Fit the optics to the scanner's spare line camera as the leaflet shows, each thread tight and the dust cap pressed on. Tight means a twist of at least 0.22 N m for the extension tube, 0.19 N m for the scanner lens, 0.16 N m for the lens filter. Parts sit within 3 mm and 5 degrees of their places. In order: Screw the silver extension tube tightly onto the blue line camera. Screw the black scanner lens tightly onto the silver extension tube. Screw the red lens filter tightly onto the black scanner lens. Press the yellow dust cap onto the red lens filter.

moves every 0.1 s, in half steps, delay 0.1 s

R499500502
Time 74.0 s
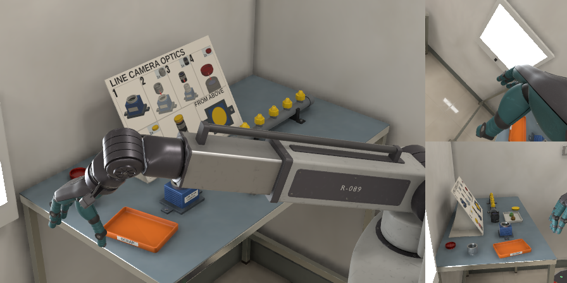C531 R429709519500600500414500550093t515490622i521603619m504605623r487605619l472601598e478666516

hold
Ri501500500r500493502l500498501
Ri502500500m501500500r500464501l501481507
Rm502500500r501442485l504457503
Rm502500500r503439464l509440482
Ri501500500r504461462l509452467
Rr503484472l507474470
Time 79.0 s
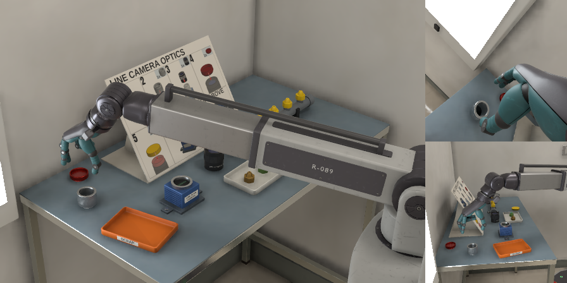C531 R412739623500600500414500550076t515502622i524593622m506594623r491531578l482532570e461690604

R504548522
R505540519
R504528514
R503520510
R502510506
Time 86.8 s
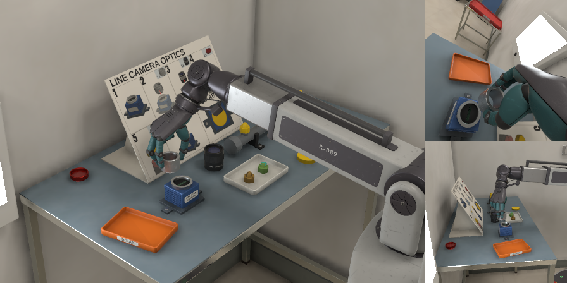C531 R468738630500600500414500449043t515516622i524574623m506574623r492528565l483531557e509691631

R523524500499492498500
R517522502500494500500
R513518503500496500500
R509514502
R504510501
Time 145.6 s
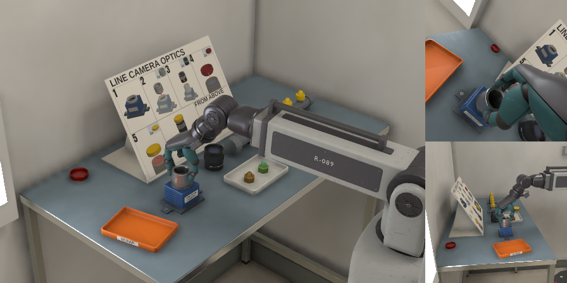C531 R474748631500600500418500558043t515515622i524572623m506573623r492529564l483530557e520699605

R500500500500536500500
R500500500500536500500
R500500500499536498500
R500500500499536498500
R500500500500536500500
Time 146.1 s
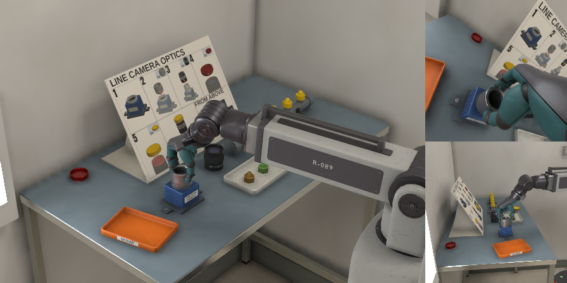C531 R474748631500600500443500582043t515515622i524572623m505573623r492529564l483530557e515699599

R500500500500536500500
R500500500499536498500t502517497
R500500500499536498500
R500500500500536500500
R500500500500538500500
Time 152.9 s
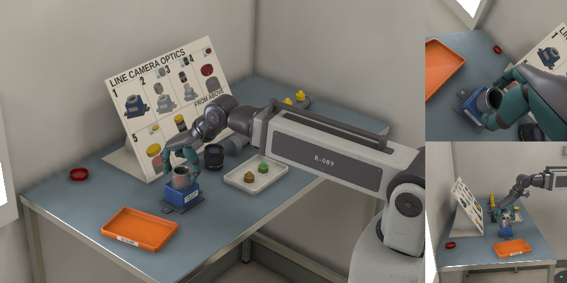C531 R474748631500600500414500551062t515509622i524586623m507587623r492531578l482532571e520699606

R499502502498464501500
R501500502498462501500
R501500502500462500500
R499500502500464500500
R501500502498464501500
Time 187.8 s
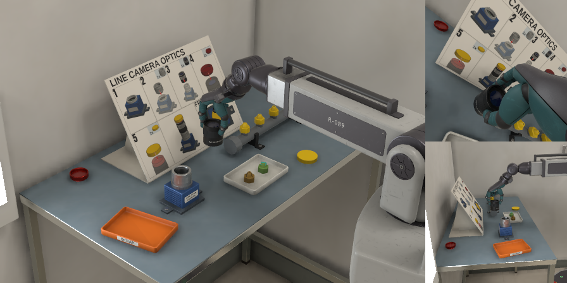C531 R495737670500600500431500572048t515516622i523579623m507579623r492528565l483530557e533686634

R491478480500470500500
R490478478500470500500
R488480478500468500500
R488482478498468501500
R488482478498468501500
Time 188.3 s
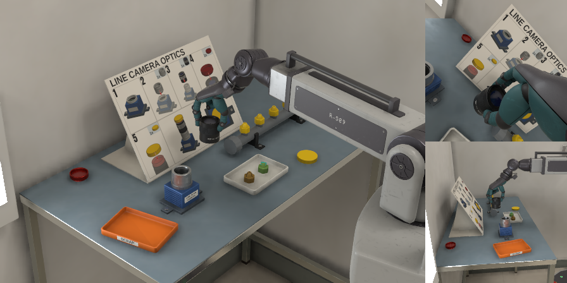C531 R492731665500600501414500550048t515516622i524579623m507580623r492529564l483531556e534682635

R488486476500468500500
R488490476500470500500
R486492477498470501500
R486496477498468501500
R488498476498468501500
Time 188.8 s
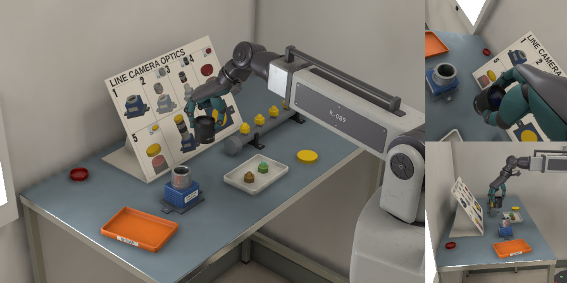C531 R489728658500600501403500522048t515516622i524579623m507580623r492529564l483531556e533679636

R488500476498470501500
R487498474500470500500
R487498474500468500500
R487498474498468499500
R485500473498470499500
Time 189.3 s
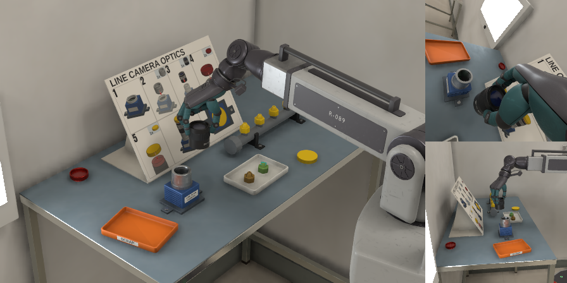C531 R485728651500600501400500492048t515516622i524579623m507580623r492529564l483531556e529679638

R484500471500470500500
R484500471500468500500
R485500473498468501500
R483498474498470501500
R482500472500470500500
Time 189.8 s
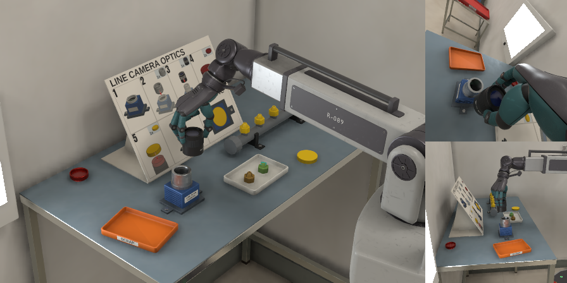C531 R481728643500600500408500462048t515516622i524579623m507580623r492529564l483531556e522679638

R482500472500468500500
R484500471498468501500
R484502471498470501500
R487508474499474498500
R489510480499478498500
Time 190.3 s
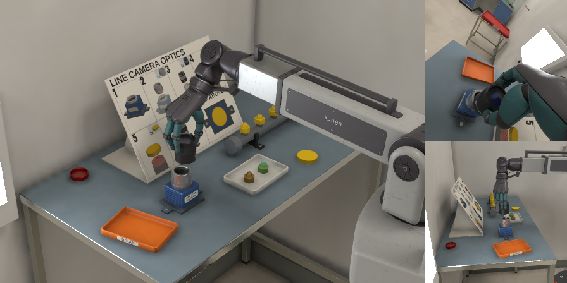C531 R477729634499600500423500436048t515516622i524579623m507580623r492529564l483531556e514680637

R490510486498484501500
R494508491498490501500
R497504497500494500500
hold
hold
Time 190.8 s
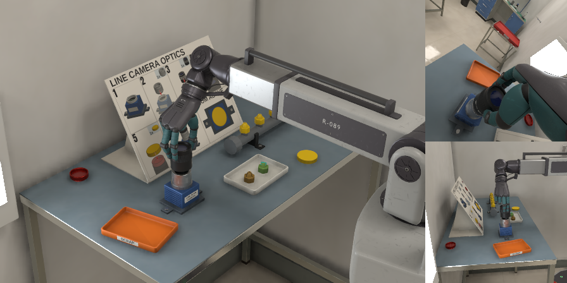C531 R475731630500600500433500426048t515516622i524579623m507580623r492529564l483531556e509682637

R501500502
R501504502
R500504500
R500504500
R499504502
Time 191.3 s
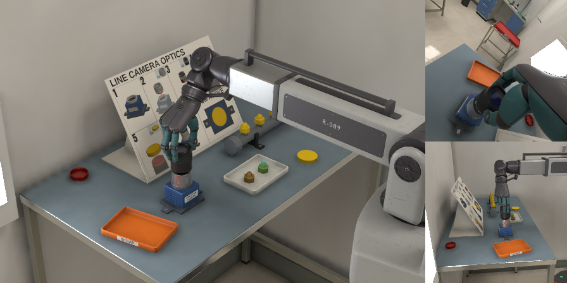C531 R475732630500600500433500426048t515516622i524579623m507580623r492529564l483531556e509682637

hold
R499502502
R501504502
R501506502
R501504502
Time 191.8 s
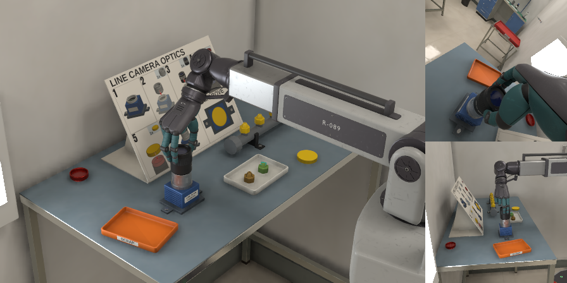C531 R475734630500600500433500426048t515516622i524579623m507580623r492529564l483531556e509684637

R498504501
hold
R499502502t502517496i499495500m499489497
hold
hold
R499502502500506500500
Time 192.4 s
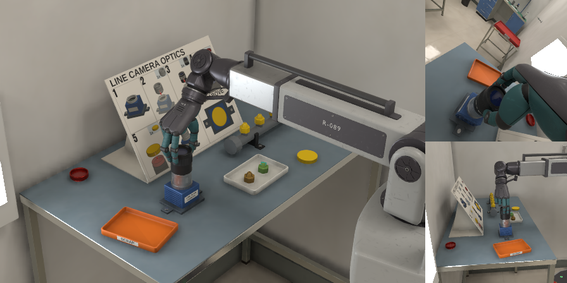C531 R475734630500600500433500426048t516516622i524579623m506579623r492529564l483531556e509684637

R499502502500514500500
R498502501500518500500
R498502501500520500500t499517497m500490498
R501502502500526500500
R501502502500534500500
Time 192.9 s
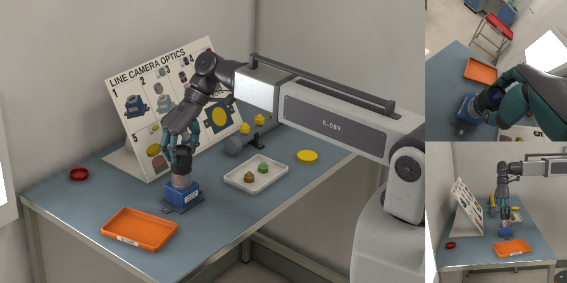C531 R475734630500600500422500437048t516516622i524579623m506579623r492529564l483531556e512684635

R499502502500536500500
R499502502500536500500
R499502502500536500500
R499502502500534500500
R499502502502534499500
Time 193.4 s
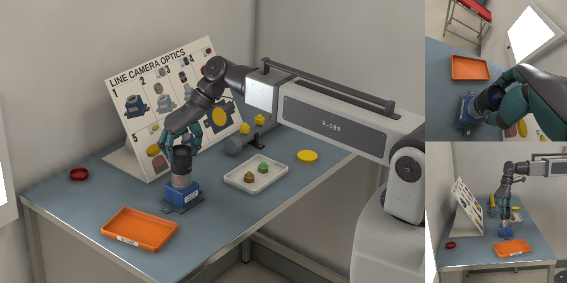C531 R475734630500600499406500467048t515516622i524579623m506580623r492529564l483531556e518684628

R499502502502536499500
R499502502500536500500
R501502502500534500500
R501500502500534500500
R499500502500536500500
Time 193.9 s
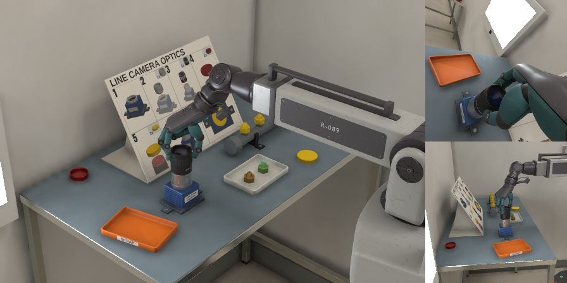C531 R475734630500600500400500500048t515517622i524579623m506580623r492529564l483531556e521684619

R499502504500536500500
R499502504502534499500
R499502502502534499500
R501502504500536500500
R501502504500536500500
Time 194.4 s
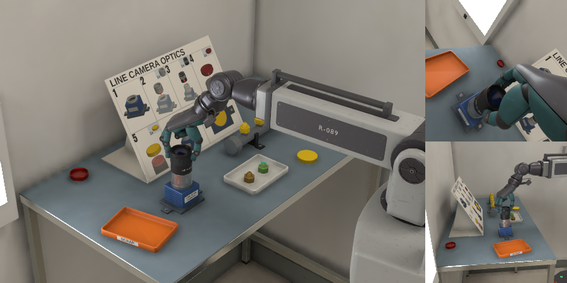C531 R475734630500600500406500534048t516517622i524579623m506580623r492529564l483531556e522684611

R501502502500536500500
R501502502499534498500
R501502504499534498500
R501502504500536500500
R501500502502536499500
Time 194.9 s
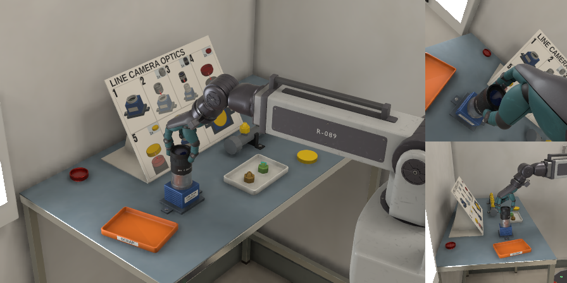C531 R475734630500600500423500563048t516517622i524579623m507580623r492529564l483531556e520684604

R501502504502536499500
R501502504500534500500
R501502504499534498500
R501502504499536498500
R501502504500536500500t498516497
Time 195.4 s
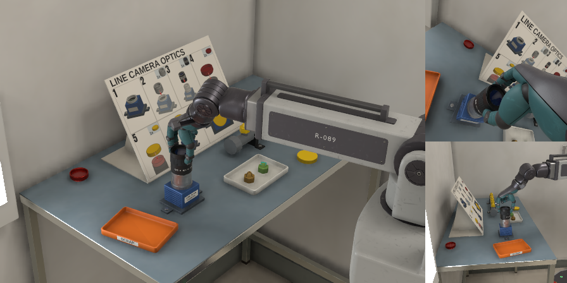C531 R474734630500600500448500586048t516516622i524579623m507580623r492529564l483531556e515684598

R501502504500536500500
R502502501499536498500
R502502501499534498500
R503502503499534498500
R502502501499536498500
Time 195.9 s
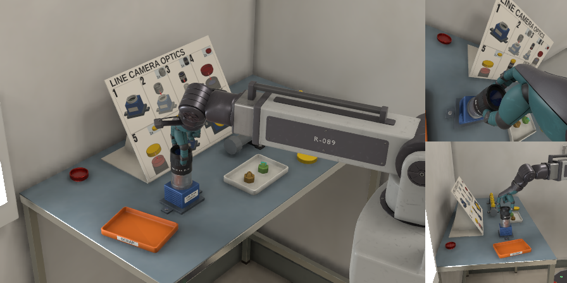C531 R474734630499600500480500598048t516516622i524579623m507580623r492529564l483531556e508684594

R502502501500536500500
R502502501498536501500
R502502501498536499500
R502502501499534498500
R502502501499534498500t497517497
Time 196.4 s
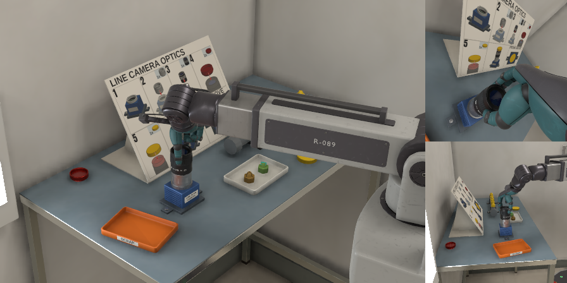C531 R474734630499600501515500599048t516516622i524579623m507580623r492529564l483531556e499684593

R502502501498536499500
R502502501498536499500
R504502501499536498500
R504502501499536498500
R504502501498534499500
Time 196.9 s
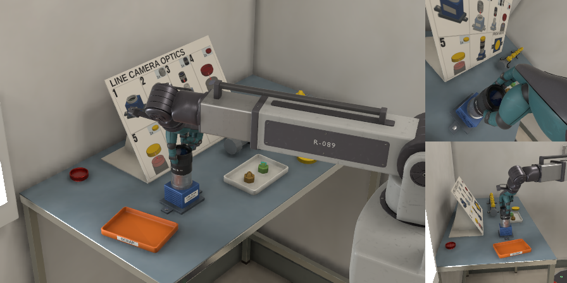C531 R474734630499600501547499588048t515516622i524579623m507580623r492529564l483531556e489684595

R504502501498534499500
R504502499498536499500
R504502499498536499500
R504502501498536499500
R504502499498536499500
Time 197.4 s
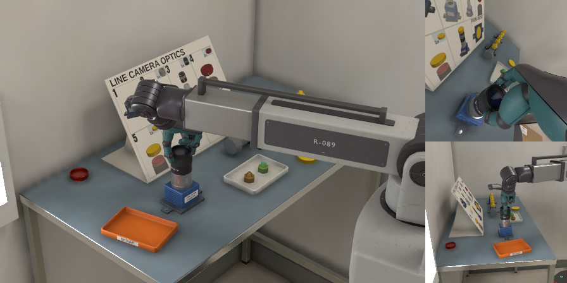C531 R474734631500600501574500568048t515516622i524579623m507579623r492529564l483531556e481684599

R504502499498534499500t499518496
R504502499498528499500
R504502499498524501500
R504502499498520501500
R503502497498514499500
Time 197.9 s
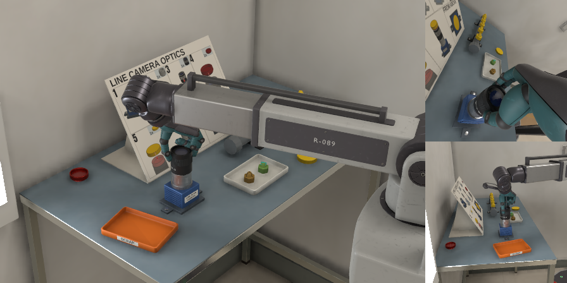C531 R474734631499600501590500544048t515515622i524578623m507579623r492529564l483531556e475684605

hold
R504502499498502499500
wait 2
Rt500514497i500497500m500493498
Rt500505499i500499500m500498499r500500499
Rt500499500i500501500m500501500r500500501l500500501
Rr499500500l499500500
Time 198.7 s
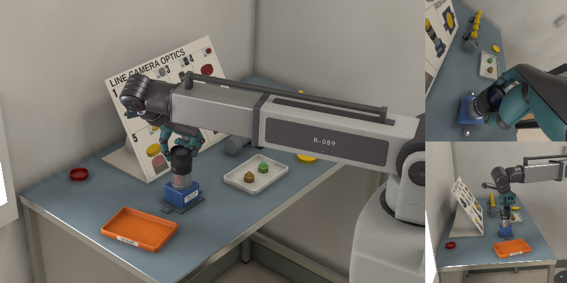C531 R474734631500600501592500540049t515515622i524578623m507579623r492529564l483531556e474684606

Rt499499500i500501500m500501500r500500499l500500499
Ri500501500m500501500r500500499l501500500
R500502500t499498500i500503500m500503500l501500500
Rt499494499i500508500m500507500r500500503l500499504
Rt499490499i499509500m500509500r499501507l500500504
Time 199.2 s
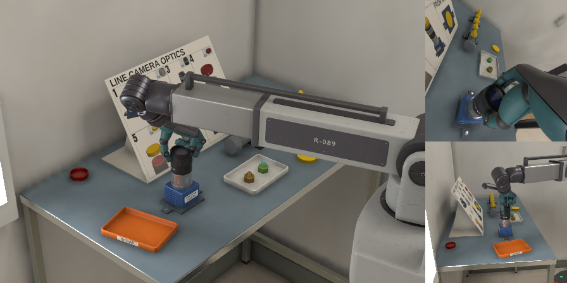C531 R475734630500600500592500540055t515512622i524581623m507582623r492529564l483531556e474684606

Rt500494499i499507499r499500505l499501507
Rt500498500l500500508
Ri500501500r500501503
Rr500501503l500500505
R501500502500494500500r500501503
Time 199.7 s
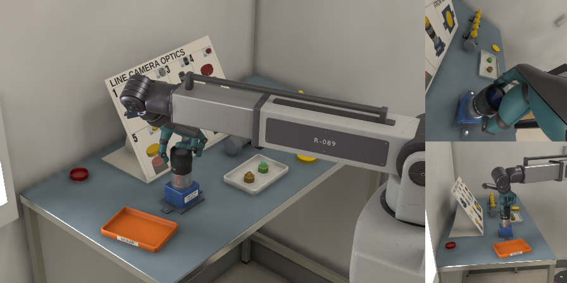C531 R475734630500600500592500540070t515505622i523590623m507590623r492530572l482531565e474684606

R501500504500486500500r500501503
R501500502500482500500r500501503l500501502
R499500502500478500500r500501503l500501502
R498500501500472500500l500501502
R498500501500466500500l500501502
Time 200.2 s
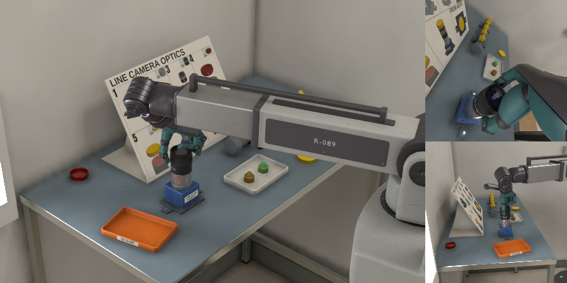C531 R475734630500600500584500554070t515505622i524590623m507590623r492531577l482532569e476684604

R500500500500464500500
R501500502501464502500
R501500502501464502500
R501500502500464500500
R499500502500464500500
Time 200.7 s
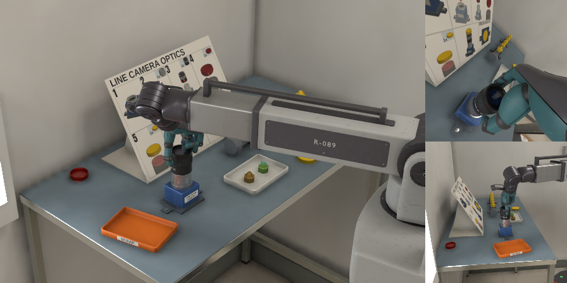C531 R475734630500600500560500580070t515505622i524590623m507590623r492532578l482532570e483684598

R499502502500464500500
R501500502500464500500
R501500502501464502500
R501500502501464502500
R501500502500464500500
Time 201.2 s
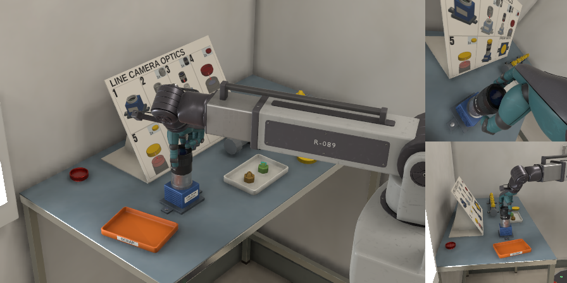C531 R474734630500600500529500596070t515505622i524590623m507590623r492532578l482532570e492684594

R501500502500464500500
R501500502500464500500
R501500502501464502500
R499502502499464502500
R501502504498464501500
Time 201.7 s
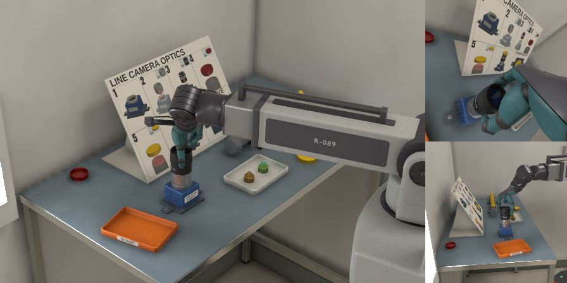C531 R475734630500600500494500600070t515505622i524590623m507590623r492532578l482532570e502684593

R501500504500464500500
R501500502500464500500
R500500500501464502500
R501500502501464502500
R501500502500464500500
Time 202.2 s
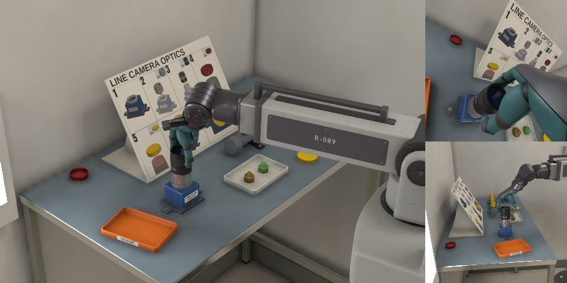C531 R475734630500600500459500591070t515505622i524590623m507590623r492532578l482532570e511684596

R501500502498464501500
R501500502498464501500
R499500502500462500500
R499500502500462500500
R499500502498464501500
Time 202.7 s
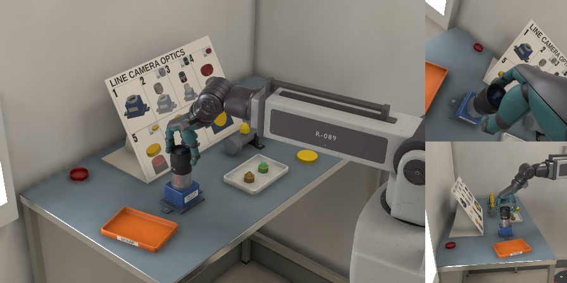C531 R475734630500600500432500573070t515505622i524590623m507590623r492532578l482532570e518684600

R501500502498464501500
R501500502501464502500
R501500502501464502500
R501502502500464500500
R499502502498464499500
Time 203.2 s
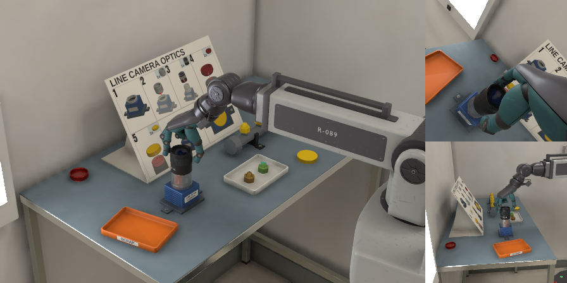C531 R475734630500600501409500542070t515505622i524590623m507590623r492532578l482532570e522684607

R499500502498464501500
R499500502500464500500
R501500502500464500500
R501500502498464501500
R499502502498462501500
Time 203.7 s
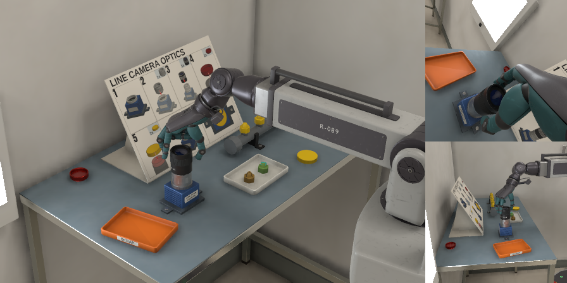C531 R475734630500600500400500508070t515505622i524590623m507590623r492532578l482532570e522684615

R499502502500462500500
R498500501499464498500
R500500500499464498500
R501500502500464500500
R499500504498464501500
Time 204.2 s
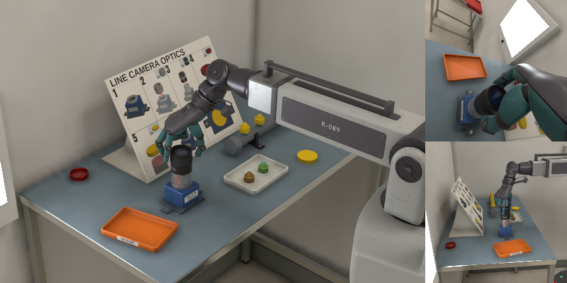C531 R475734630500600501404500472070t515505622i524590623m507590623r492532578l482532570e519684624

R499500502498464499500
R498502501499464498500
R499500502500464500500
R501500502498466501500
R501500502498470501500
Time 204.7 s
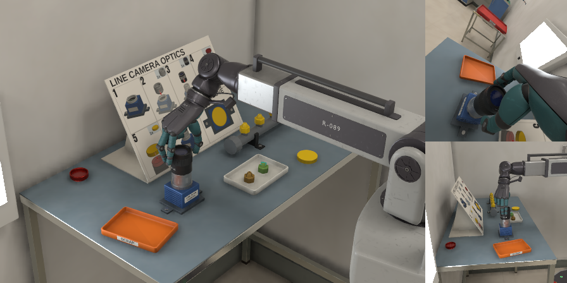C531 R475734630500600500419500441070t515505622i524590623m507590623r492532578l482532570e514684632

R499500502499476498500
R499500502499482498500
R500500500500486500500
R500500500500492500500
hold
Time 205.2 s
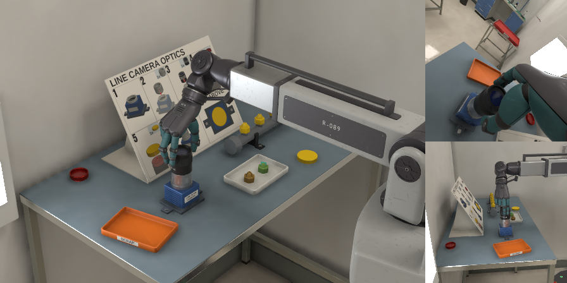C531 R475734630500600500432500426070t515505622i524590623m507590623r492532578l482532570e509684636

hold
Rm499498500
Rt500504500i500496500m499495500
Rm500495500
Ri500495500m500495500
Rt500503500i500494500m500495500
Ri500494500m500495500
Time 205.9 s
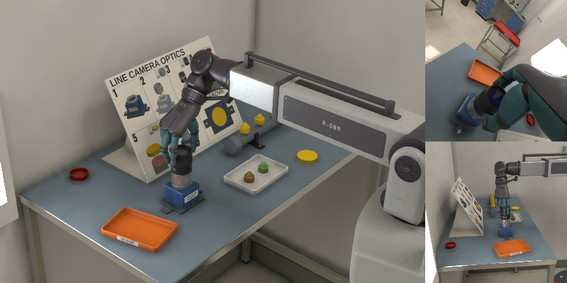C531 R475734630500600500432500426062t515509622i524585623m506585623r492532578l482532570e509684637

Rt500503500i500494500m500495500
Rt500503500i500495500m500495500
Rt500503500i500495500m500495500
Rt500504500i501500500m500501500
Rt500502500i500499500m500499500
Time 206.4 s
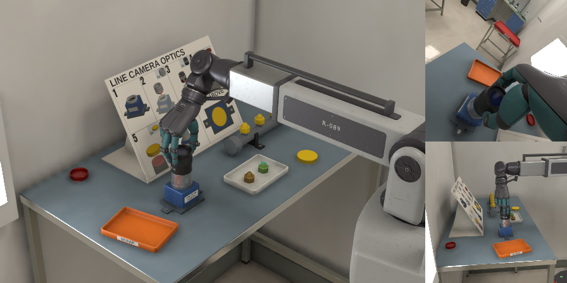C531 R475734630500600500432500426051t515512622i524578623m506579623r492532578l482532570e509684637

Rt501509499i499495500m500495499r500499497l501500499
Rt501515498i499491500m500490498r500499496l501499496
Rt501517497i499489499m500489498r500499496l502499496
Rt501519496i499488498m500488497r500499496l502499496
Rr500499496l502500496
Rr500499496l501499496
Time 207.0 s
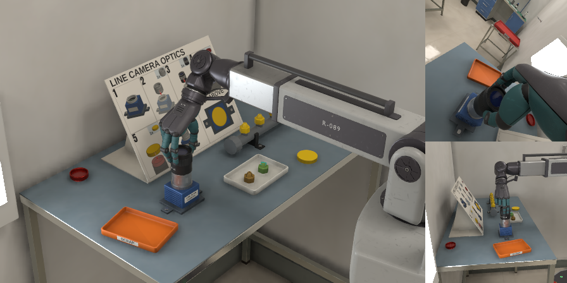C531 R475734630500600500432500426048t515515622i524577623m506578623r492530574l483531565e509684637

Ri499489499r500499496l501499496
Rr500499496l500499496
Rr500499496
R501502502500506500500r500499496l500500498
R501502502500512500500r500500496l500501498
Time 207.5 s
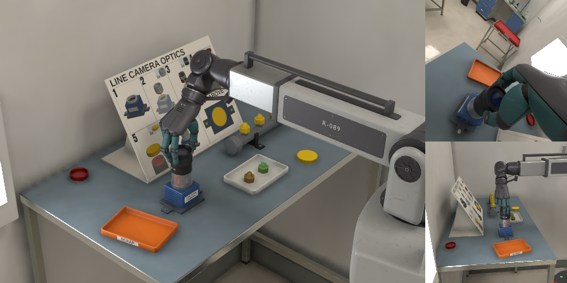C531 R475734630500600500432500427048t515515622i524577623m507578623r492529568l483530559e509684637

R501502502500516500500
R499502502500520500500
R499502504500528500500m499488498r500500497
R499502504500534500500
R499502502500536500500
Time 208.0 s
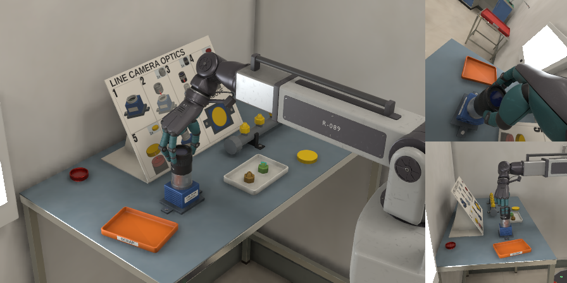C531 R475734630500600500418500442048t515515622i524577623m506579623r492529565l483531557e513684633

R499502502500536500500
R501502502500534500500
R501502502500534500500
R501502502500536500500
R501502502500536500500
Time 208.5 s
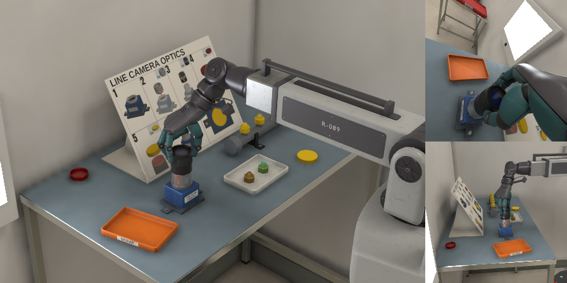C531 R474734630500600500404500473048t515515622i524577623m506579623r492529564l483531557e518684626

R501502504500536500500
R501502504500536500500
R501502502502534499500
R501502502502534499500
R502502501500536500500
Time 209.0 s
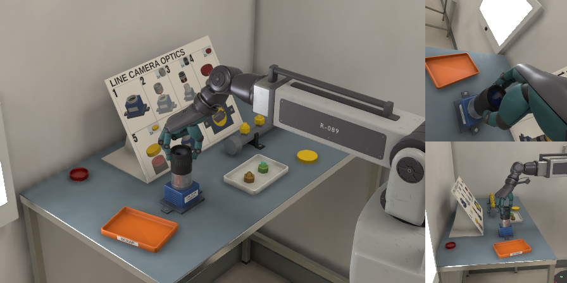C531 R474734630500600500400500507048t515515622i524577623m506579623r492529564l483531557e522684618

R502502501500536500500
R501502502500536500500
R501502504500536500500
R502500501500534500500
R502500501501534498500
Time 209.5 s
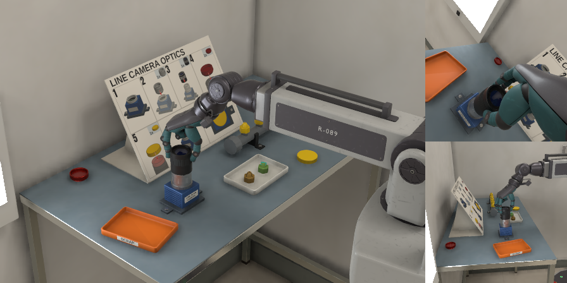C531 R474734630499600500409499540048t515516622i524577623m506579623r492529564l483531557e522684609

R501502502501536498500
R502502501500536500500
R503502503500536500500
R503502503499536498500
R502502501499536498500
